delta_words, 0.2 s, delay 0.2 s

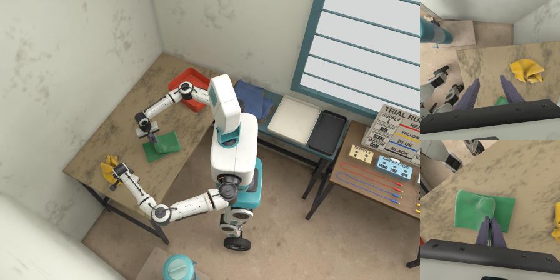R -422 1692 1025, 8 100 3, -92 8 -38, 8. L -501 1604 701, -7 98 16, -90 -13 42, 60. Base. Camera 2596, -4 85 52, 100 4 0

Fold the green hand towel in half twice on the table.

R left 23 down 38 near 10 tipaway 1 tipright 1 close 1 L right 0 tipaway 0 B500500500
